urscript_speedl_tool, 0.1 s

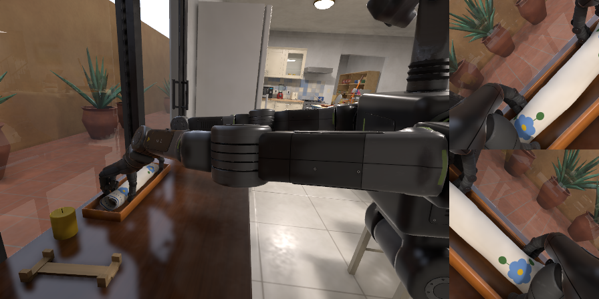R -274 338 782, -9 100 1, -99 -8 -11, 56, tips 15 11 124, 24 81 126, 6 83 125, -10 40 66, -21 39 60. L -295 337 583, -9 100 1, 95 9 -31, 53, tips 15 -13 125, 24 -81 126, 6 -81 125, -10 -40 66, -22 -40 59. Base. Camera 1145, 2 28 96, 100 -6 0

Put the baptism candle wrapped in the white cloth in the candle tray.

speedl(in_tool([-0.002, 0.004, -0.135, 0.00, 0.00, 0.00]), a=5) # right
rq_move(103) # right
set_thumb([-0.001, 0.025, 0.000]) # right
set_index([0.000, 0.000, 0.000]) # right
set_middle([0.001, -0.019, 0.004]) # right
set_ring([0.000, 0.000, 0.000]) # right
set_little([0.000, 0.000, 0.000]) # right
speedl(in_tool([0.000, -0.011, -0.137, 0.00, 0.00, 0.00]), a=5) # left
rq_move(114) # left
set_thumb([0.000, 0.000, 0.000]) # left
set_index([0.000, 0.000, 0.000]) # left
set_middle([0.001, 0.013, 0.000]) # left
set_ring([0.000, 0.000, 0.000]) # left
set_little([0.000, 0.000, 0.000]) # left
set_base([0.000, 0.000, 0.00])
